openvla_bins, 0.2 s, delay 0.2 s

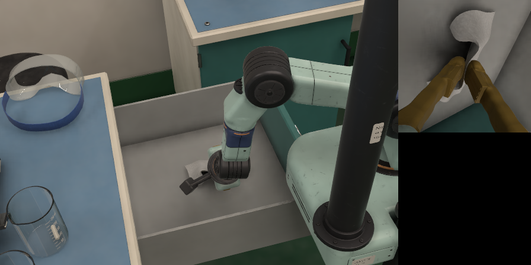R 40 81 1123, -9 11 99, -23 -97 8, 2. Camera 889, -7 -70 -71

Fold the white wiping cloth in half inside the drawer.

130 133 127 128 128 128 15
